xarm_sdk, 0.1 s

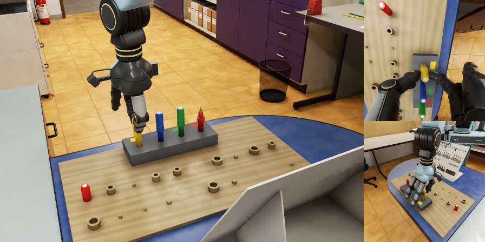R 760 -250 121, 5 -5 -100, 79 -61 7, 13, tips 0 -18 175, 30 103 173, 0 18 177, -30 95 177. Camera 254 378 566, 44 -75 -49, -87 -49 -3
arm.set_servo_cartesian([759.5, -250.2, 120.7, 176.1, 0.7, 52.0])
arm.set_gripper_position(70)
arm.move_thumb(0.0, -18.2, 175.0)
arm.move_index(30.3, 102.9, 173.5)
arm.move_middle(0.0, 17.7, 177.0)
arm.move_ring(-30.3, 94.6, 176.6)

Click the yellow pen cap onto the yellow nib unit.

arm.set_servo_cartesian([759.6, -250.2, 120.5, 176.2, 0.7, 52.0])
arm.set_gripper_position(1)
arm.move_thumb(0.0, -2.8, 168.6)
arm.move_index(30.3, 108.9, 169.9)
arm.move_middle(0.0, -8.2, 165.2)
arm.move_ring(-30.3, 95.3, 176.0)
